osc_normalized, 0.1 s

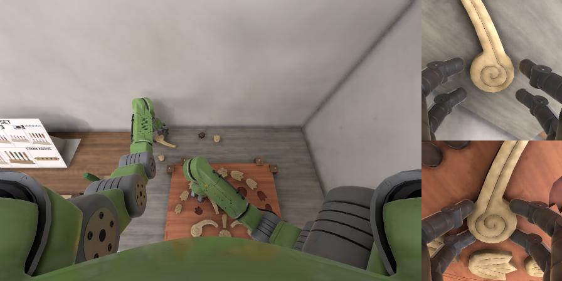R 263 30 52, -10 -8 -99, -82 58 3, 35, tips 19 -25 146, 18 26 145, -18 27 146, -18 -25 146. L 584 306 36, 0 0 -100, -61 79 0, 55, tips 19 35 146, 18 -36 147, -18 -36 146, -18 36 147. Base. Head 0 60. Camera 100 1 835, 49 0 -87, 0 -100 0

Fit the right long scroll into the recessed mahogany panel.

[0.005, 0.003, -0.002, 0.000, 0.000, 0.000, 0.68, 0.000, 0.000, 0.000, 0.000, 0.000, 0.000, 0.000, 0.000, 0.000, 0.000, 0.000, 0.000, -0.001, -0.002, -0.020, 0.000, 0.000, 0.000, 0.13, 0.000, 0.000, 0.000, 0.000, 0.000, 0.000, 0.000, 0.000, 0.000, 0.000, 0.000, 0.000, 0.000, 0.000, 0.000, 0.000, 0.000]
